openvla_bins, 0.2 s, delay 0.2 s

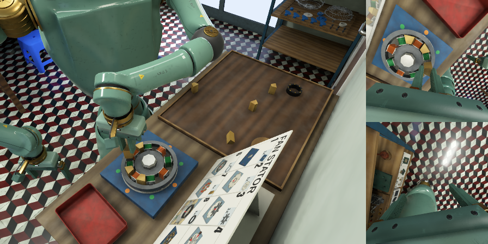R -477 193 892, -2 66 75, -100 -2 -1, 108. L -153 70 685, -2 66 75, -97 -20 16, 18. Base. Camera 1491, 1 -66 -75

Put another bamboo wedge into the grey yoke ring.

128 128 128 128 128 128 250 129 128 129 128 128 128 22 128 128 128
